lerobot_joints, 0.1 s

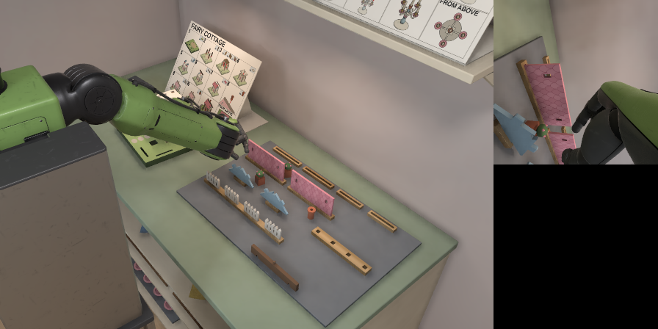R joints -12 52 87 -113 61, 196 -605 947, -76 -15 -63, 11 -99 10, 14, tips 15 27 124, 16 68 126, 6 44 74, -10 40 66. Torso joints 825. Base. Camera -747 48 1859, 62 -45 -64, -58 -82 1
{"j1.pos": -12.4, "j2.pos": 52.2, "j3.pos": 87.1, "j4.pos": -112.9, "j5.pos": 61.1, "grip.pos": 15, "thumb_x.pos": 15.1, "thumb_y.pos": 26.5, "thumb_z.pos": 124.4, "index_x.pos": 15.6, "index_y.pos": 67.8, "index_z.pos": 125.5, "middle_x.pos": 6.1, "middle_y.pos": 43.9, "middle_z.pos": 73.9, "ring_x.pos": -9.7, "ring_y.pos": 40.0, "ring_z.pos": 65.6, "t1.pos": 825.3, "forward.pos": 0.0, "left.pos": 0.0, "turn_left.pos": 0.0}

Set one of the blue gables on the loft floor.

{"j1.pos": -12.2, "j2.pos": 51.4, "j3.pos": 85.9, "j4.pos": -111.4, "j5.pos": 61.2, "grip.pos": 15, "thumb_x.pos": 15.0, "thumb_y.pos": 26.7, "thumb_z.pos": 124.4, "index_x.pos": 15.5, "index_y.pos": 66.7, "index_z.pos": 125.5, "middle_x.pos": 6.2, "middle_y.pos": 44.0, "middle_z.pos": 73.8, "ring_x.pos": -9.9, "ring_y.pos": 40.3, "ring_z.pos": 65.3, "t1.pos": 825.3, "forward.pos": 0.0, "left.pos": 0.0, "turn_left.pos": 0.0}
